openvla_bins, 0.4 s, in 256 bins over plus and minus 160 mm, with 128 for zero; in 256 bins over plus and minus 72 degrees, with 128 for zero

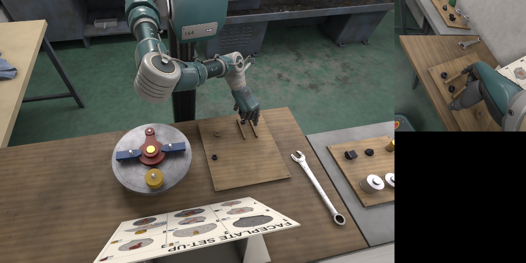R 191 -64 895, -2 58 82, 67 61 -42, 60, tips 15 -3 125, 15 100 125, 6 44 75, -10 40 66, -21 39 60. Base. Camera 734, 2 -58 -82

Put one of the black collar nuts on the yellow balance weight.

128 131 132 128 128 128 87 128 138 128 128 116 128 128 128 128 128 128 128 128 128 128 128 128 128
